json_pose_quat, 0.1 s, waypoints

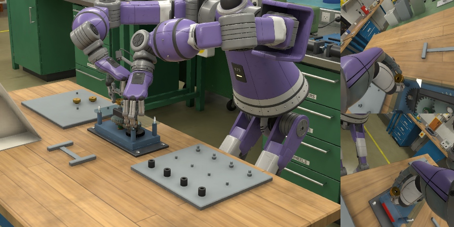R 477 -86 94, 1 0 -100, -51 86 0, 18, tips 14 30 124, 24 64 125, 6 62 124, -10 40 64. L 550 89 94, 0 0 -100, -76 -65 0, 22, tips 16 -27 124, 24 -64 125, 7 -65 125, -10 -40 66. Base. Camera 1408 1311 662, -59 -73 -34, -78 63 1
{"right": {"position": [0.477, -0.086, 0.094], "rotation": [0.003, -0.264, 0.964, -0.001], "gripper": 0.018, "thumb": [0.014, 0.030, 0.124], "index": [0.024, 0.064, 0.125], "middle": [0.006, 0.062, 0.124], "ring": [-0.010, 0.040, 0.064]}, "left": {"position": [0.550, 0.089, 0.094], "rotation": [0.000, 0.908, -0.419, -0.002], "gripper": 0.022, "thumb": [0.016, -0.027, 0.124], "index": [0.024, -0.064, 0.125], "middle": [0.007, -0.065, 0.125], "ring": [-0.010, -0.040, 0.066]}, "base": [0.000, 0.000, 0.000]}

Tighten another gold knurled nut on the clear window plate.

{"right": {"position": [0.476, -0.086, 0.094], "rotation": [0.003, -0.049, 0.999, -0.001], "gripper": 0.003, "thumb": [0.017, 0.043, 0.120], "index": [0.023, 0.058, 0.123], "middle": [0.005, 0.057, 0.123], "ring": [-0.010, 0.040, 0.061]}, "left": {"position": [0.549, 0.089, 0.094], "rotation": [0.000, 0.793, -0.609, -0.002], "gripper": 0.004, "thumb": [0.017, -0.045, 0.119], "index": [0.023, -0.058, 0.123], "middle": [0.006, -0.056, 0.122], "ring": [-0.010, -0.040, 0.063]}}
